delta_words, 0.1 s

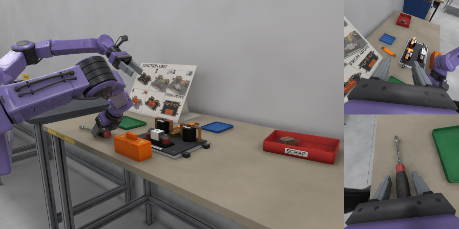R -308 359 1132, -53 69 49, 68 0 73, 56. L -168 125 1260, 71 57 -40, -49 0 -87, 58. Base. Camera 381, -1 25 97, 100 2 0

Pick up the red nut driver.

R right 0 close 40 L right 0
